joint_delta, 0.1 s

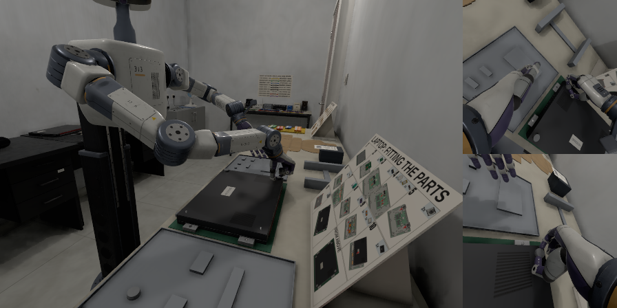R joints 57 -2 -68 58 56 -52 -9, 599 156 18, 1 2 -100, 49 87 2, 9, tips 17 30 108, 18 63 108, 6 45 69, -10 41 62, -21 41 56. L joints 6 77 -29 127 53 -43 129, 465 256 110, 30 -81 -50, -54 -58 61, 30, tips 56 -104 74, 27 -143 97, 4 -154 102, -18 -145 97, -40 -123 85. Torso joints 719. Base. Camera 688 -690 380, -31 90 -30, 94 33 3

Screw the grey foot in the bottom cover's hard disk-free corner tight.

R500499499499499500501505t500497499i499504500m500500499r500500500l500500499 L500500500500501500500499t501500500i500500500m500501501r500500500l500500500 B500500500
